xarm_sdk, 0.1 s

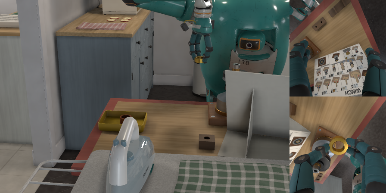R 369 -270 228, 0 0 -100, -93 -37 0, 35, tips 0 -26 145, 12 26 146, -12 26 146. L 479 151 304, 0 0 -100, 75 67 0, 126, tips 0 75 145, 12 -74 147, -12 -74 147. Camera 1777 -532 610, -93 4 -35, 4 100 0
right.set_servo_cartesian([369.2, -270.4, 228.0, 180.0, 0.2, -68.0])
right.set_gripper_position(234)
right.move_thumb(0.0, -25.8, 145.0)
right.move_index(11.5, 26.2, 146.3)
right.move_middle(-11.5, 25.9, 146.3)
left.set_servo_cartesian([479.1, 151.1, 303.5, 180.0, 0.0, 131.8])
left.set_gripper_position(850)
left.move_thumb(0.0, 75.1, 145.4)
left.move_index(11.5, -74.1, 146.5)
left.move_middle(-11.5, -74.1, 146.5)

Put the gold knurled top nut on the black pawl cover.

right.set_servo_cartesian([379.6, -238.7, 242.0, 180.0, 0.2, -62.5])
right.set_gripper_position(134)
right.move_thumb(0.0, -4.3, 137.1)
right.move_index(11.5, 9.4, 141.5)
right.move_middle(-11.5, 9.6, 141.4)
left.set_servo_cartesian([478.9, 151.2, 303.5, 180.0, 0.1, 131.8])
